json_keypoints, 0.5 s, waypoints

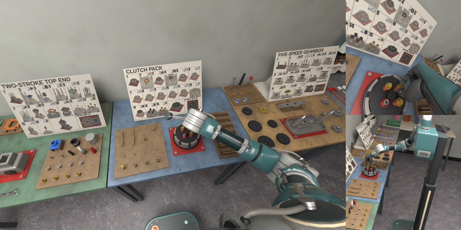R 506 -179 903, 1 0 -100, 92 -39 1, 2, tips 15 34 124, 17 57 125, 7 45 63, -10 42 56, -22 42 51. Base. Head -11 53. Camera 125 -19 1527, 59 -11 -80, -19 -98 0
{"arm": {"points": [505.1, -178.7, 1023.1, 496.2, -174.6, 903.0, 516.2, -183.0, 903.2], "thumb": [14.7, 34.3, 124.3], "index": [16.9, 56.6, 125.1], "middle": [6.5, 45.4, 62.6], "ring": [-10.1, 42.4, 56.1], "little": [-22.0, 42.0, 51.1]}, "base": [0.0, 0.0, 0.000], "head": [-0.192, 0.924]}

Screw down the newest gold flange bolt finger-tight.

{"arm": {"points": [505.2, -177.2, 1023.4, 500.7, -169.1, 903.3, 510.1, -186.8, 903.5], "thumb": [18.1, 45.9, 120.7], "index": [17.7, 47.3, 121.8], "middle": [6.5, 45.0, 62.9], "ring": [-10.2, 42.6, 55.7], "little": [-21.6, 42.0, 51.3]}}
